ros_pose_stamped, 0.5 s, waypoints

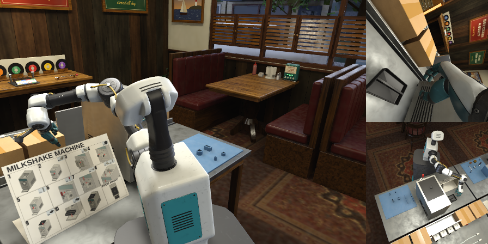R 400 -637 202, -45 -26 -86, 46 -89 2, 34, tips 15 23 125, 24 71 125, 6 71 125, -10 40 66, -21 39 59. Base. Camera 202 603 759, -30 -88 -36, -95 31 3
pose: {position: {x: 0.3996, y: -0.6369, z: 0.2022}, orientation: {x: 0.937, y: 0.224, z: -0.258, w: 0.075}}
gripper: {position: 0.0339}
thumb: {thumb_x: 0.0149, thumb_y: 0.0225, thumb_z: 0.1246}
index: {index_x: 0.0237, index_y: 0.0714, index_z: 0.1255}
middle: {middle_x: 0.0061, middle_y: 0.0713, middle_z: 0.1254}
ring: {ring_x: -0.0098, ring_y: 0.0401, ring_z: 0.0662}
little: {little_x: -0.0214, little_y: 0.0391, little_z: 0.0592}
base: {forward: 0.0000, left: 0.0000, turn_left: 0.000}

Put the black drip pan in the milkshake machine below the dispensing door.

pose: {position: {x: 0.4439, y: -0.6177, z: 0.0589}, orientation: {x: 0.934, y: 0.246, z: -0.254, w: 0.053}}
gripper: {position: 0.0345}
thumb: {thumb_x: 0.0150, thumb_y: 0.0221, thumb_z: 0.1248}
index: {index_x: 0.0239, index_y: 0.0717, index_z: 0.1257}
middle: {middle_x: 0.0061, middle_y: 0.0716, middle_z: 0.1256}
ring: {ring_x: -0.0098, ring_y: 0.0402, ring_z: 0.0660}
little: {little_x: -0.0212, little_y: 0.0391, little_z: 0.0585}
